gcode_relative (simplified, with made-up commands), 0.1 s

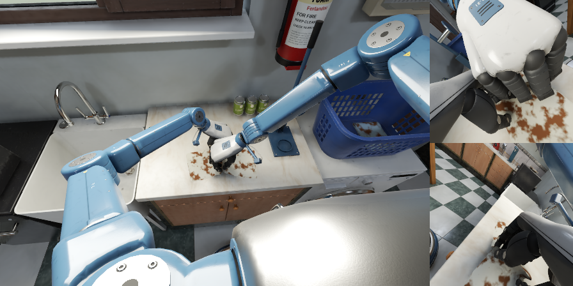R 548 110 956, 0 0 -100, -1 100 0, 0, tips 21 54 177, 31 76 178, 5 74 178, -18 71 173, -39 73 155. L 669 104 927, -1 1 -100, 0 100 1, 43, tips 21 -34 177, 30 -99 178, 6 -98 178, -18 -100 173, -39 -102 155. Camera 122 185 1791, 56 -5 -82, -9 -100 0

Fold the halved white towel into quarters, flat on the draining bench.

T2 G91 G1 X0.0 Y0.0 Z0.0 A0.0 B0.0 C0.0 S34.6
T2 M100 (thumb) 0.0 -1.0 0.0
T2 M100 (index) 0.0 1.5 0.0
T2 M100 (middle) 0.0 1.9 0.0
T2 M100 (ring) 0.0 1.5 0.0
T2 M100 (little) 0.0 1.5 0.0
